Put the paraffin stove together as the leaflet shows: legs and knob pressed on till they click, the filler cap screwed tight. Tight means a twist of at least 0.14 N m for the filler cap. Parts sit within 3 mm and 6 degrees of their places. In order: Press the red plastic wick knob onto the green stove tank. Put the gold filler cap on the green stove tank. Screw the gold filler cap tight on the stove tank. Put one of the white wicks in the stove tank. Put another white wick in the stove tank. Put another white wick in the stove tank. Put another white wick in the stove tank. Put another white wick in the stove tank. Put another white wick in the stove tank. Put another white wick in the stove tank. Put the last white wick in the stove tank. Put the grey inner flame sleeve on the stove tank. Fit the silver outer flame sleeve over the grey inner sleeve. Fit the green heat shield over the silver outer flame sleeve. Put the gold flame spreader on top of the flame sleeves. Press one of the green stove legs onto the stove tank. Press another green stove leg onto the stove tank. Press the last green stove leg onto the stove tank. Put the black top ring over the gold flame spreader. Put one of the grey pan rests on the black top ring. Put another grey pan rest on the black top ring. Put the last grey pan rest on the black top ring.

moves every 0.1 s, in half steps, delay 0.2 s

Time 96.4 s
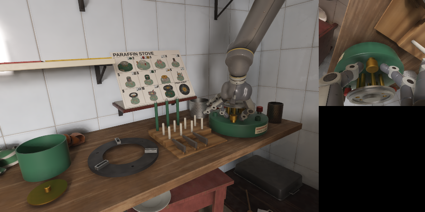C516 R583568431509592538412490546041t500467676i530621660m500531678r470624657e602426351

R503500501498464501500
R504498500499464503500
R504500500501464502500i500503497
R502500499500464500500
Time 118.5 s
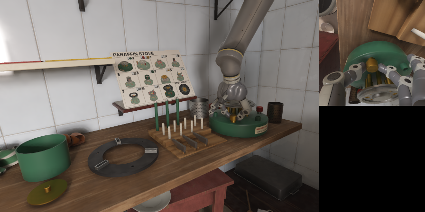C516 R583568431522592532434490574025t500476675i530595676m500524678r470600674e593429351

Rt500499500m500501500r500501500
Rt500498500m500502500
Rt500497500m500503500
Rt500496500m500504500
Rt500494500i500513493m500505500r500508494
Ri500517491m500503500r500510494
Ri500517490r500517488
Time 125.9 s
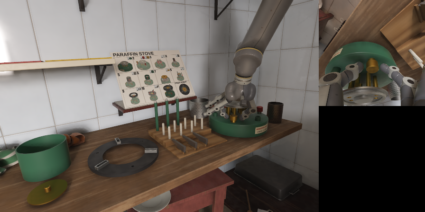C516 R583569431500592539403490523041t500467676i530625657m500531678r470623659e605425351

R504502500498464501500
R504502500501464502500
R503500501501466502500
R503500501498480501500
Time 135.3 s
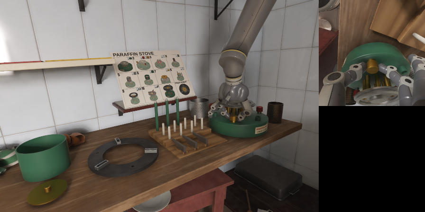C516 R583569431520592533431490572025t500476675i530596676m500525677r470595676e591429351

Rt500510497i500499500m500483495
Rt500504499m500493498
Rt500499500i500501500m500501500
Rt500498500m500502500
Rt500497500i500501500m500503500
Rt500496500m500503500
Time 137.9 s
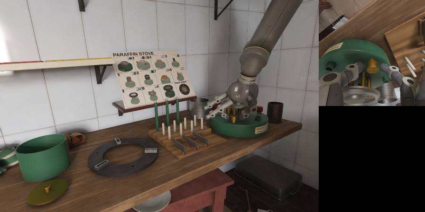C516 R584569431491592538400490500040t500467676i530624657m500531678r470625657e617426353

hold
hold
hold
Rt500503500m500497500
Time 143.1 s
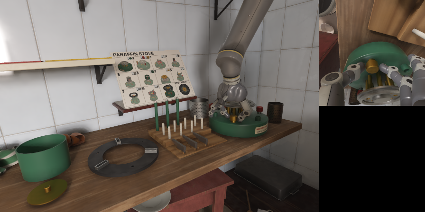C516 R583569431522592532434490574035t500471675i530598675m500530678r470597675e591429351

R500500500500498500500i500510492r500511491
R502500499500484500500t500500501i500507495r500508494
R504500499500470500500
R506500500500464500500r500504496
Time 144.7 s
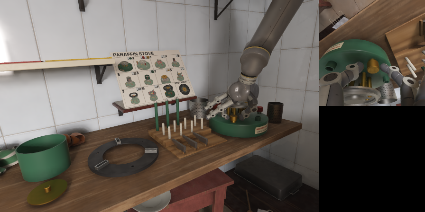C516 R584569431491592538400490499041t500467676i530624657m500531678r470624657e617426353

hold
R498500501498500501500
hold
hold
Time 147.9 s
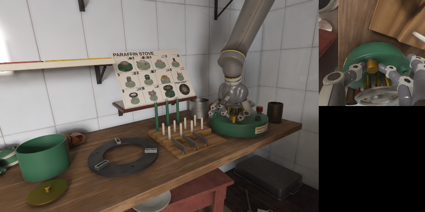C516 R583569431521592533432489573025t500476675i530594676m500524678r470594676e590429350

R502500499500500500500
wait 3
Rt500510497m500479493
Rt500504499m500491498
Rt500499500m500501500
Rt500498500m500502500
Rt500497500m500503500
Rt500496500m500503500
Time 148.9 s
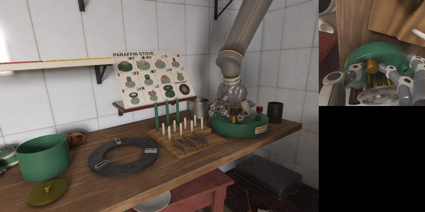C516 R583569431522592533434489574028t500475675i530594676m500526679r470594676e590429350

Rt500494500i500513494m500505499r500513494
Ri500520489m500503499r500517491
Rt500496500i500523486r500520487
Rr500518487
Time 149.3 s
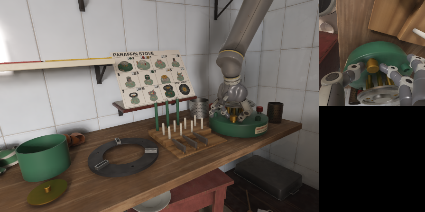C516 R583569431522592533434489574035t500471675i530596676m500529679r470597676e590429350

Ri500512491r500514490
R500500500500488500500i500507494
R503500501500472500500i500505496r500504496
R504498500500464500500
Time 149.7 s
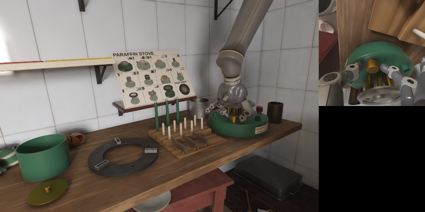C516 R583570431521592533432489573040t500467676i530621660m500531678r470622659e591429350

R504498499500464500500
R502500499500464500500
R504500499500464500500
R504498499500464500500i500500499r500501500
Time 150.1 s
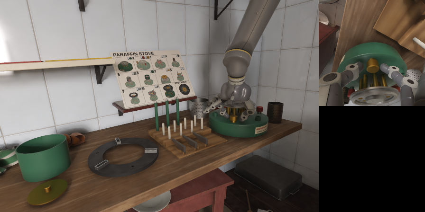C516 R583569431512592537416490553040t500467676i530624657m500531678r470624657e596427349

R504500499500464500500
R502500499499464503500i500501499
R502500499499466503500
R504500500500466500500
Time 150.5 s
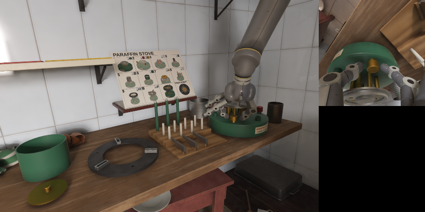C516 R583569431502592539404490527040t500467676i530624657m500531678r470626656e604425350

R503500501500464500500
R503500501498464501500
R504500500499466503500
R504500500501476502500
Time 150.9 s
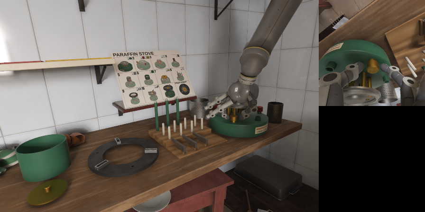C516 R584569431491592538400491500040t500467676i530625657m500531678r470625657e616426353

hold
hold
hold
hold
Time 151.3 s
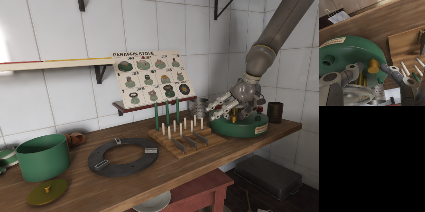C516 R584569431485592536402490486040t500467676i530625657m500531678r470625657e623426354

hold
Rt500506500m500494500
Rt500501500m500499500
Rt500505499i500497503m500493498r500498501
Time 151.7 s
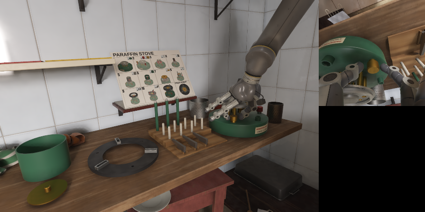C516 R584569431485592536402490486039t500468676i530625657m500530678r470625657e623426354

Rt500509498i500493506m500486496r500495505
Rt500514496i500493506m500478493r500492506
Ri500492506r500492506
Rt500511496i500492506m500479493r500492506
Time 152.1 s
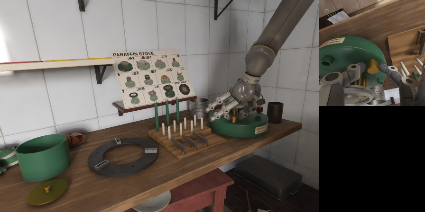C516 R584569431485592536402490486027t500475674i530620661m500525677r470620661e623426354

Rt500511497i500492506r500492506
R503498501500506500500i500492505r500492505
R501500502500518500500i500492505r500492505
R500500500500528500500i500492505r500492505
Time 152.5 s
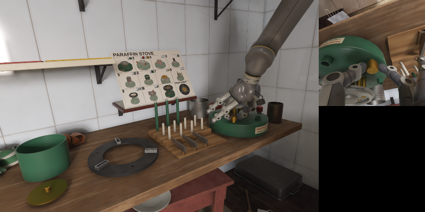C516 R584570431486592536401490486026t500476674i530612667m500525677r470612667e623426354

R500500500500532500500i500492505r500492505
R501500502500532500500i500492504r500492505
R501498502500532500500
R501498502500532500500
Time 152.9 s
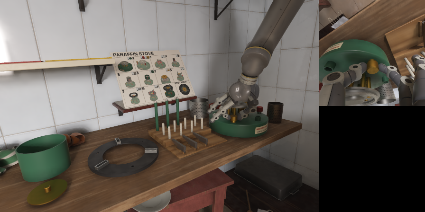C516 R584570431493592538401490507026t500476674i530602673m500525677r470602673e613425352

R501498502500532500500i500496502r500498501
R501498502502532499500
R501498502501532497500
R501500502499532498500
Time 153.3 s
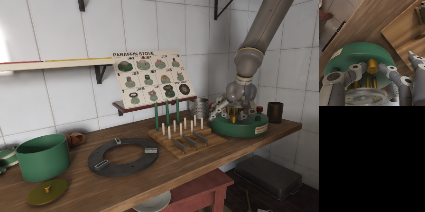C516 R583569431503592539406489533026t500476675i530596676m500525677r470598676e600425350

R501500502500532500500
R501500502500532500500
R501500502500532500500
R501500504500532500500
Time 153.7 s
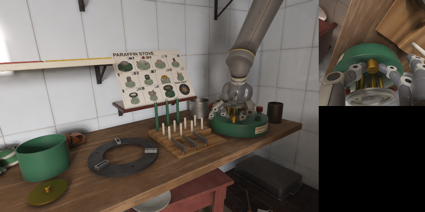C516 R583570431513592537417490555026t500476675i530595677m500525677r470597676e594427349

R501500504500532500500
R503500503500528500500
hold
R505500502502504499500
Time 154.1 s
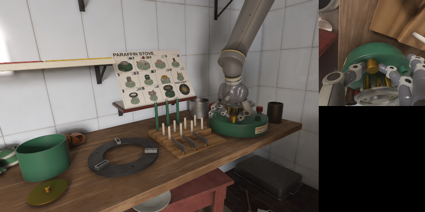C516 R583570431521592532432490573026t500476675i530595677m500525677r470597676e590429350

hold
hold
R503500501t500506498m500487496
R502500499500498500500t500501500m500498500
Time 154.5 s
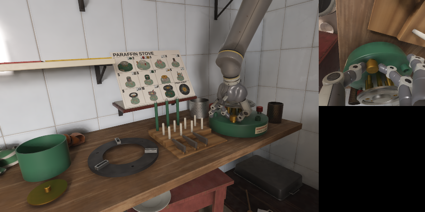C516 R583570431522592533433489574026t500476675i530595677m500525677r470597676e589429350

R504500499500484500500t500499500m500501500
R504500500500470500500t500498500m500502500
R504500500500464500500t500496500m500503500
R504500499500464500500t500496500m500503500
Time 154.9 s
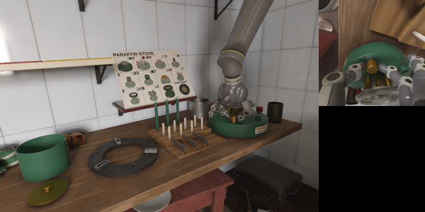C516 R583569431519592534428490568029t500475675i530595677m500527678r470597676e590429349

R501500497500462500500m500503500
R501500497500464500500t500497500i500510495m500501500r500509495
R502498499500464500500t500497500i500517491m500501500r500516491
R504500499498464501500t500497501i500519489r500516490
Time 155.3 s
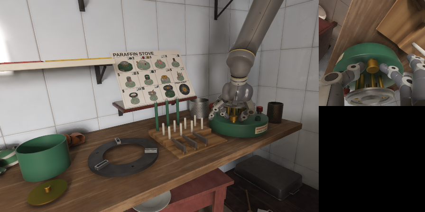C516 R583569431509592538411490545036t500471675i530595677m500530678r470597676e595427349

R503500501499464503500i500516490r500514491
R504500500501464502500i500512491
R504500499500464500500t500499500i500509493r500507494
R502500499498464501500
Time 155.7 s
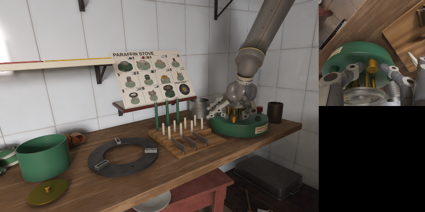C516 R583569431498592539402490519039t500468676i530616664m500530678r470613667e604425350

R503500501498464501500i500505496r500505496
R504500500501466502500i500503497
R502500499501480502500i500502498
Ri500502498r500505496
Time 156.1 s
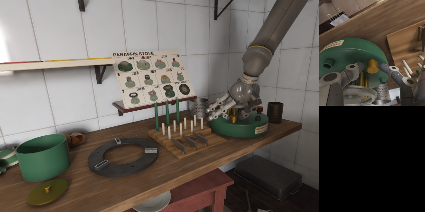C516 R584569431487592537401490489040t500467676i530623659m500530678r470618663e620426354

Ri500504496r500505495
Rr500504496
Rt500504500i500503497m500496500
Rt500507500m500494500
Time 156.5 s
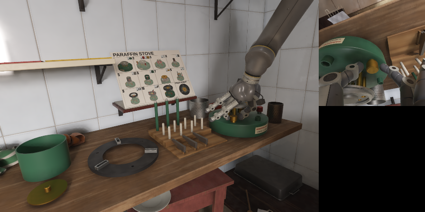C516 R584569431485592536401490486040t500467676i530622659m500530678r470621660e622426354

Rt500504499i500502498m500494499r500503497
Rt500502500i500503497m500498500r500504496
Rt500505500m500501500
Rt500504500m500501500
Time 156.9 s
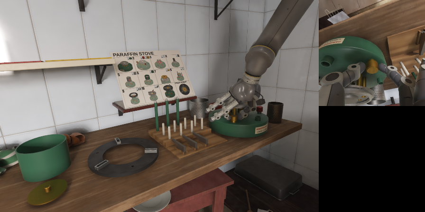C516 R584569431485592536401490486030t500473676i530621661m500527678r470620661e622426354

Rt500504500
Rm500495499
Rt500506498i500500499m500486496r500501499
Ri500495504r500496503
Rt500506497i500493506r500493505
R500500500500510500500t500508497i500494505m500487496r500493505
R498500501500522500500i500496503r500497502
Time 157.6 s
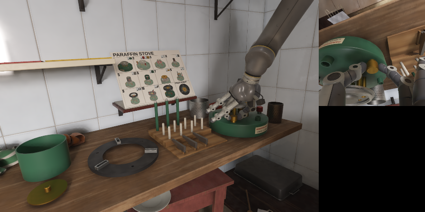C516 R584569431485592536401490486027t500475675i530614666m500525678r470613667e622426354

R498500501500526500500t500508498i500496503r500500499
R498498501500526500500t500509498m500485496r500502499
R498498501500526500500t500510497i500498501m500483495
R498500501500524500500r500503498
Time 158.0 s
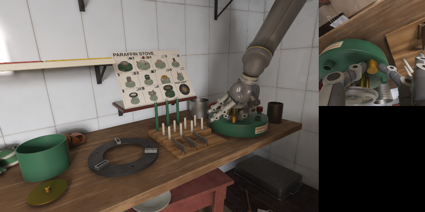C516 R584570431491592538401489502026t500475675i530610669m500525678r470605672e615425353

R499500503502524499500t500511496m500482494
R499500503501526497500i500497502
R499500503499526498500t500513496i500495503m500480493
R499500503500526500500t500513495i500496502m500478492
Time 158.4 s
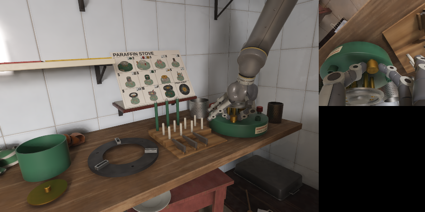C516 R583569430498592539403489520026t500476675i530608670m500525678r470605672e606425350

R501500502500526500500i500498501
R499500503500526500500i500498501
R501500502500526500500i500497502
R501500502500524500500
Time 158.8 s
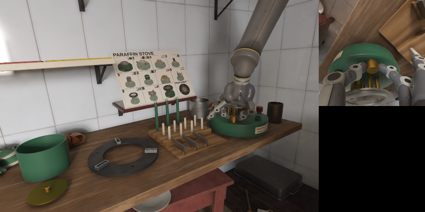C516 R583569430507592538410489542025t500476675i530603673m500525678r470605672e597426349

R501502502500524500500
R503502501500526500500i500500499e484508504
R503502501499526498500
R503502501499526498500
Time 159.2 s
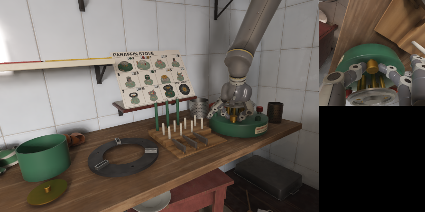C516 R583570430514592536419489558025t500476675i530600675m500525678r470605672e593427349

R503502501500526500500i500496502
R503502501500524500500
R503502503500514500500i500494503
hold
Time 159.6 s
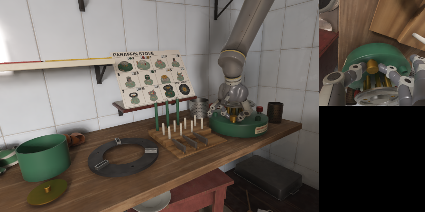C516 R582570431520592533430489571025t500476675i530599674m500525678r470605672e590429349

hold
R500500500
hold
hold
R503500501
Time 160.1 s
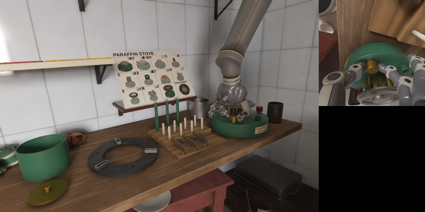C516 R582570431521592533433489574025t500476675i530595677m500524678r470605672e589429349

R500500500
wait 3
Rt500509497m500485495r500502499
Rt500503499m500495499r500501500
Rt500499500m500501500
Rt500498500m500502500
Rt500497500m500503500
Rt500495500i500502499m500504500r500501499
Rt500494500i500516491m500505500r500508494
Ri500520488m500503500r500511492
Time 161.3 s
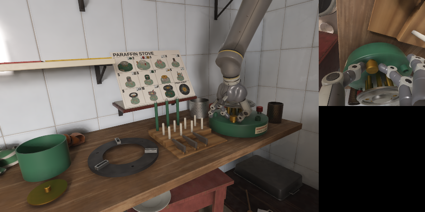C516 R582569431521592533433489574031t500473675i530595677m500527678r470605673e589429349

Ri500520487r500519486
Ri500515490r500516488
R502500499500496500500i500510492r500511492
R504500500500484500500i500507494r500505495
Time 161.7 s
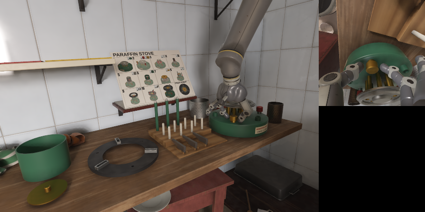C516 R582570431521592533433489574040t500468675i530615665m500531678r470614666e589429349

R505500502500472500500r500504496
R504498500500464500500i500503497r500505496
R504498499500464500500i500503497r500505496
R502500499500464500500i500503497r500505496
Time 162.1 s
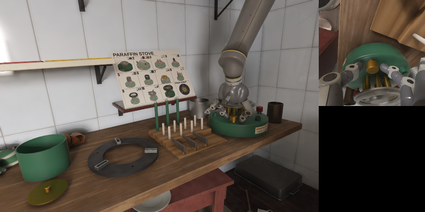C516 R583570431517592535425490565040t500467675i530619662m500531678r470619662e591428349

R502500499500464500500i500503497
R503500501501464502500i500503497
R504500500500464500500
R504498500500464500500i500505496
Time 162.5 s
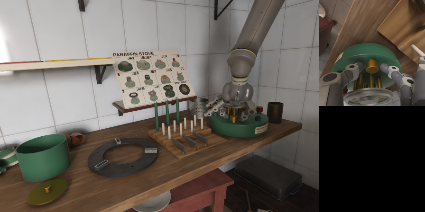C516 R583569431506592539408490539040t500467675i530617664m500531678r470624658e599426349

R502500499500464500500
R504500499499464503500
R503500501499464503500i500505496
R505500502500466500500i500504496
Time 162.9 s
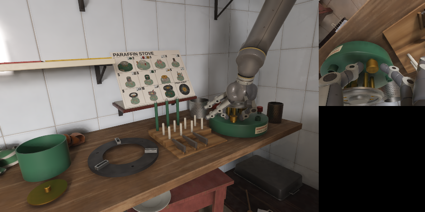C516 R583569431497592539402491515040t500467675i530619662m500531678r470624657e606425351

R503500501500468500500
R500500500501480502500i500504496
hold
hold
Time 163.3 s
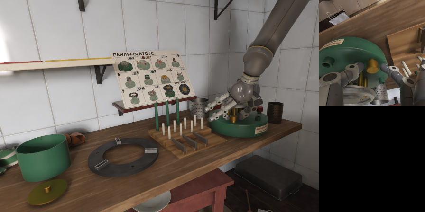C516 R584569431486592536401491487040t500467675i530621661m500531678r470624657e621426354

Rt500504501i500504497m500495500
Rt500507501m500493500
Rt500503499i500502498m500493498r500499501
Rt500503500i500501499m500497500r500500499
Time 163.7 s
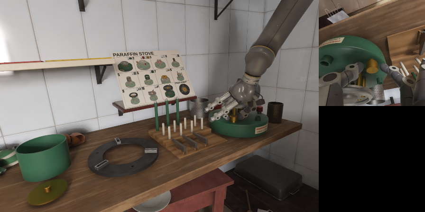C516 R584569431485592536402490486037t500469676i530623659m500529678r470624657e622426354

Rt500505500i500501499m500501500
Rt500504500m500501500r500501499
R500498500500502500500t500501500
R498500501498512501500t500503498i500498502m500490497r500499502
